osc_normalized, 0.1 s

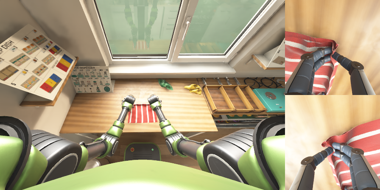R 540 -99 801, -2 0 -100, -99 15 2, 0, tips 0 -6 144, 12 8 145, -12 7 146. L 538 109 801, -2 0 -100, 99 10 -2, 0, tips 0 6 143, 12 -9 146, -12 -9 146. Base. Head 0 58. Camera 102 0 1708, 53 0 -85, 0 -100 0

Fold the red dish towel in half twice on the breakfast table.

[-0.001, -0.003, -0.007, 0.000, 0.000, 0.000, 1.00, 0.000, 0.000, 0.000, 0.000, 0.000, 0.000, 0.000, 0.000, 0.000, -0.001, 0.000, -0.011, 0.000, 0.000, 0.000, 1.00, 0.000, 0.000, 0.000, 0.000, 0.000, 0.000, 0.000, 0.000, 0.000, 0.000, 0.000, 0.000, 0.000, 0.000]
